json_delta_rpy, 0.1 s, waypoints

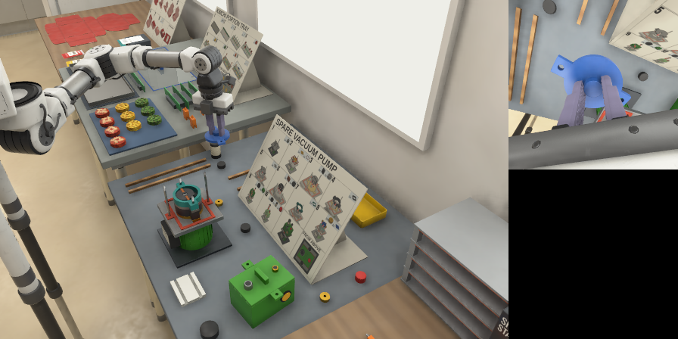R 731 -29 239, 1 -5 -100, 58 -81 5, 23. Base. Camera 300 -1105 953, 37 71 -60, 88 -48 -3

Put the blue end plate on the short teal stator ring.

{"arm": {"position": {"x": -22.3, "y": -14.9, "z": 8.3}, "rotation": {"roll": -1.3, "pitch": -0.1, "yaw": -3.0}, "grip": 0.00}, "base": {"forward": -0.4, "left": 0.5, "turn_left": 0.0}}
